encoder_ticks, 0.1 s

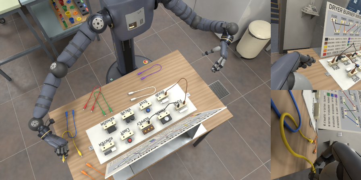R joints 40 67 -30 31 139 -59 -141, 566 -715 26, 71 -30 -63, 53 82 20, 1, tips 15 36 124, 16 57 126, 7 45 63, -10 41 57, -22 41 51. L joints 28 37 3 97 89 -81 18, 539 235 140, -15 -79 -59, -96 25 -9, 96, tips 15 12 123, 21 -106 124, 4 -106 125, -13 -107 122, -28 -104 102. Torso joints 631. Camera 941 -442 1131, -42 20 -89, 51 86 -4
2500,2808,1708,2402,3633,1377,446,1,15,36,124,16,57,126,7,45,63,-10,41,57,-22,41,51,2361,2470,2080,3157,3065,1131,2254,96,15,12,123,21,-106,124,4,-106,125,-13,-107,122,-28,-104,102,631

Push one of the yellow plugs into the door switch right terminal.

2480,2827,1718,2437,3642,1387,465,0,16,49,120,18,44,121,7,45,63,-10,42,56,-21,41,52,2361,2470,2080,3158,3065,1131,2254,96,15,12,123,21,-106,124,4,-106,125,-13,-107,122,-28,-104,102,631
